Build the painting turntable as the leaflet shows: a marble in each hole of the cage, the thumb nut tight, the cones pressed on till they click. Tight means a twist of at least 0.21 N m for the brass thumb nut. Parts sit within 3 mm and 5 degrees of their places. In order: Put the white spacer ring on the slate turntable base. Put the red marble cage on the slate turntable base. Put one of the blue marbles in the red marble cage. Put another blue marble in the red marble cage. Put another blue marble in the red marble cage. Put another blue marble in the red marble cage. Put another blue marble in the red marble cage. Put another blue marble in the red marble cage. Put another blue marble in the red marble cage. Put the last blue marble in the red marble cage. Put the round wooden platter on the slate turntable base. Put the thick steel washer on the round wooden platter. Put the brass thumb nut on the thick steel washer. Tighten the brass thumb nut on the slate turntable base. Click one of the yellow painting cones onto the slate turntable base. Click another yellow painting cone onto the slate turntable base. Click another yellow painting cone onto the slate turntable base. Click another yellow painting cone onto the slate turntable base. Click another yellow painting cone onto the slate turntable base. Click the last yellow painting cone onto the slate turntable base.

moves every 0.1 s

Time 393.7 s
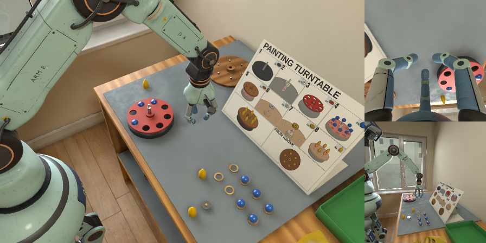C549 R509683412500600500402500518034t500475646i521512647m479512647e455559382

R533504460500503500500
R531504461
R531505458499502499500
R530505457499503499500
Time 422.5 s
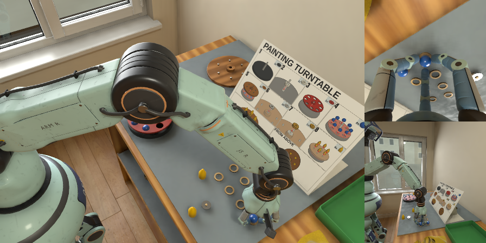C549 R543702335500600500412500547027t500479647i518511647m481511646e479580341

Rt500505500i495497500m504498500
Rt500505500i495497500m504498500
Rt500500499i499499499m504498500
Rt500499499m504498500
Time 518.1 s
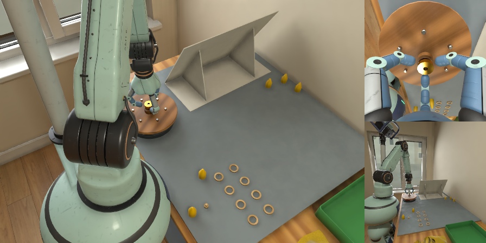C549 R465688431500600500600500510042t500471633i525514632m475514633e465544400

R500500500500446500500
R500500500500445500500
R500500500500446500500
R500501500500446500500
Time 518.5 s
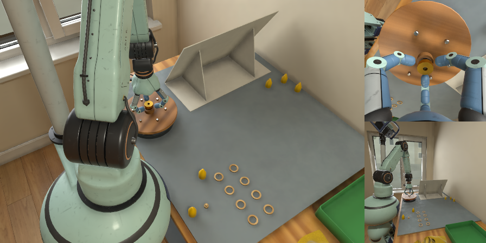C549 R465688431500600500561500579042t500471633i525514632m475514633e465544400

R500501500500446500500
R500500500500447500500
R501500500500445500500
R501500500500446500500
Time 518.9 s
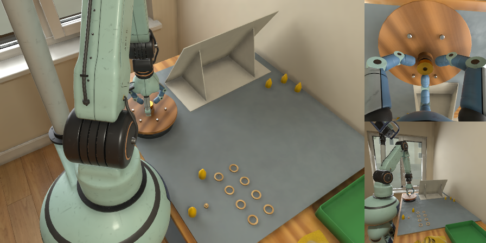C549 R465688431499600500483500599042t500471633i525514632m475514633e465544400

R500500500500447500500
R499500500500447499500
R499500501500446499500
R500500500500446500500
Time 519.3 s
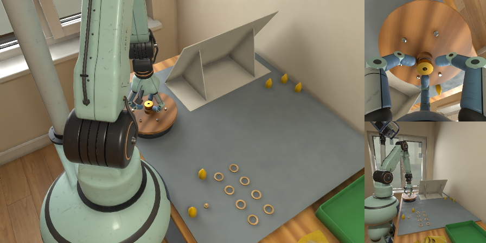C549 R465688431500600500416500555042t500471633i525514632m475514633e465544400

R501500500500447500500
R501500500500447500500
R500500500500446500500
R499500501500446500500
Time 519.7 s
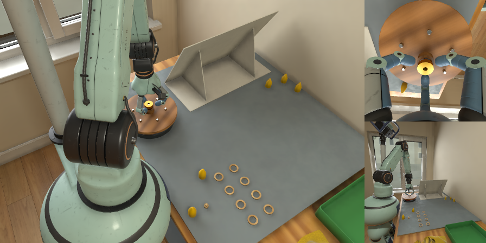C549 R465689431500600500401500487042t500471633i525514632m475514633e465544400

R499500500500447500500
R500500500500446500500
R501500500501446500500
R500500500501450500500
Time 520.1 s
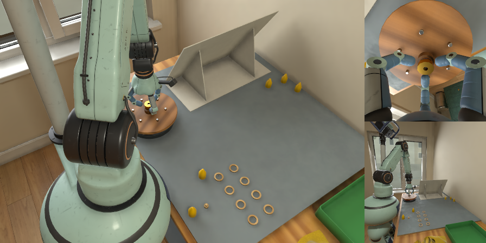C549 R465689431500600500450500413042t500471633i525514632m475514633e465544401

R500500500500468500500
hold
hold
Rt500506500i496498501m505497500
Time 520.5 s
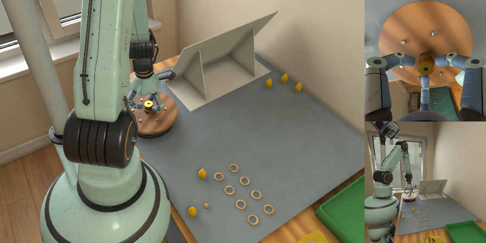C549 R465689431500600500477500403042t500471633i525514632m475514633e465545401

hold
Ri496497500m505497500
Rt500503500i495497500m505497500
Rt500503500i495497500m505497500
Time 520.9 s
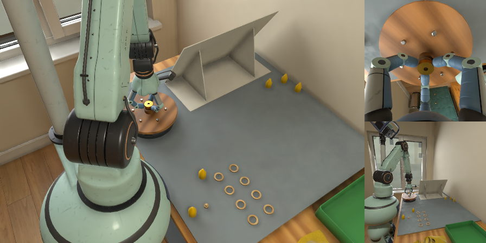C549 R465689431500600500476500403030t500477633i520512633m481511633e465545401

Rt500503500i495497500m503499500
Rt500501500i500500499m500500499
R500500500t500504497i491495494m509495494
Rt500510493i484491488m517491488
Rt500512492i481489486m520489486
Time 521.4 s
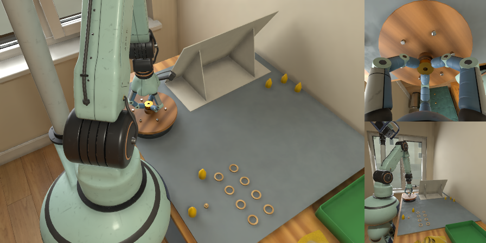C549 R465689431500600500476500403025t500480632i518510632m483510633e465545401

R500499500500503500500t500512492
R500499500500523500500
R500500500500544500500i481490486m519489486
R501499500500552500500t500513492i480490485m519488485
